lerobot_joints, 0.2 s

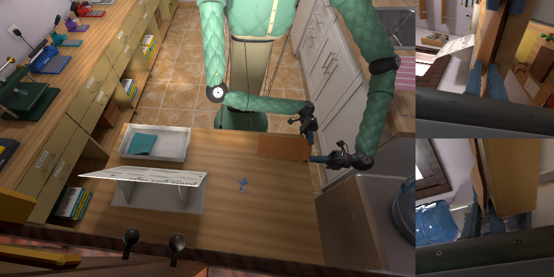R joints 41 -2 -100 84 -42 -93 11, 617 302 11, 99 1 -10, -10 0 -99, 14. L joints 24 47 -44 78 143 -70 -18, 707 298 11, 0 -100 -10, 0 10 -100, 12. Torso joints 830. Base. Camera 1157 -110 868, -52 -11 -85, -12 99 -5
{"right_j1.pos": 41.4, "right_j2.pos": -1.6, "right_j3.pos": -100.3, "right_j4.pos": 84.3, "right_j5.pos": -42.4, "right_j6.pos": -93.5, "right_j7.pos": 10.8, "right_grip.pos": 12, "left_j1.pos": 23.7, "left_j2.pos": 47.3, "left_j3.pos": -44.4, "left_j4.pos": 77.6, "left_j5.pos": 143.5, "left_j6.pos": -70.5, "left_j7.pos": -17.7, "left_grip.pos": 11, "t1.pos": 829.9, "forward.pos": 0.0, "left.pos": 0.0, "turn_left.pos": 0.0}

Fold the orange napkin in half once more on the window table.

{"right_j1.pos": 41.3, "right_j2.pos": -1.6, "right_j3.pos": -100.3, "right_j4.pos": 84.2, "right_j5.pos": -42.4, "right_j6.pos": -93.3, "right_j7.pos": 10.8, "right_grip.pos": 0, "left_j1.pos": 23.7, "left_j2.pos": 47.1, "left_j3.pos": -44.4, "left_j4.pos": 77.2, "left_j5.pos": 143.4, "left_j6.pos": -70.7, "left_j7.pos": -17.9, "left_grip.pos": 0, "t1.pos": 829.9, "forward.pos": 0.0, "left.pos": -0.1, "turn_left.pos": 0.0}
